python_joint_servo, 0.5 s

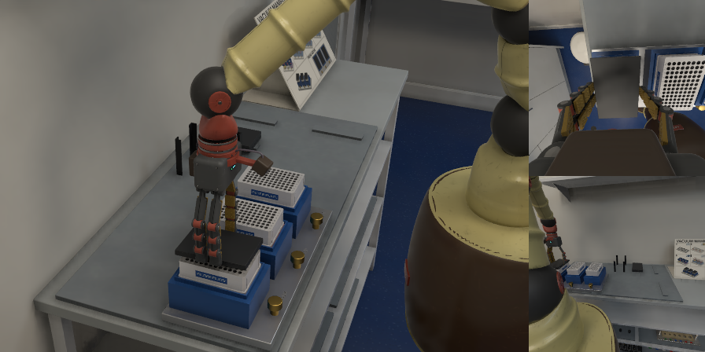R joints -19 15 28 88 5 49 30, 578 204 1025, -2 6 -100, -25 -97 -5, 89. Torso joints 262. Base. Camera 443 1133 1752, 5 -84 -53, -100 -8 3
arm.servo_j([-0.326, 0.257, 0.491, 1.537, 0.082, 0.856, 0.525])
arm.gripper.move(0.089)
torso.move(0.262)
base.move(0.000, 0.000, 0.000)

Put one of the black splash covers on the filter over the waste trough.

arm.servo_j([-0.327, 0.266, 0.494, 1.533, 0.092, 0.853, 0.511])
arm.gripper.move(0.083)
